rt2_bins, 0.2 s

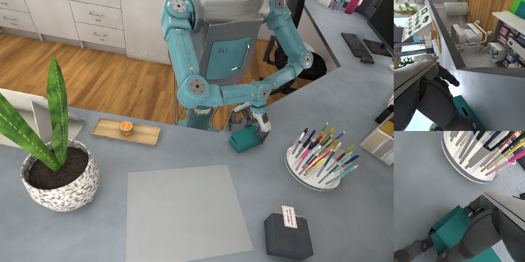R 428 12 42, -24 -6 -97, 93 26 -25, 58, tips 15 -1 126, 15 100 126, 6 44 70. L 363 -18 20, 70 -31 -65, 41 91 0, 54, tips 15 0 125, 15 -94 125, 6 -44 74. Base. Camera 851 -627 773, -54 40 -74, 48 87 12

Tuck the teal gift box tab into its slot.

0 127 128 125 131 114 127 142 128 128 128 128 126 128 128 128 128 128 128 128 128 128 128 107 128 128 128 128 128 128 128 128 128 128 128 128
